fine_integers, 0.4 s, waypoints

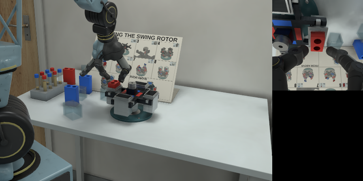R 574 142 143, 36 15 -92, -33 94 2, 37, tips 0 -32 176, 30 123 159, 0 29 178, -30 122 159. Base. Camera -213 -663 514, 70 61 -36, 67 -74 3
57351,14240,14305,-4555,27085,1236,3714,0,-3156,17574,3034,12293,15864,0,2888,17837,-3034,12240,15910,0,0,0

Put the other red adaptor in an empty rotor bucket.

57310,14201,16434,-4548,27084,1238,3689,0,-3176,17571,3034,12537,15626,0,2902,17831,-3034,12591,15566,3,-2,0
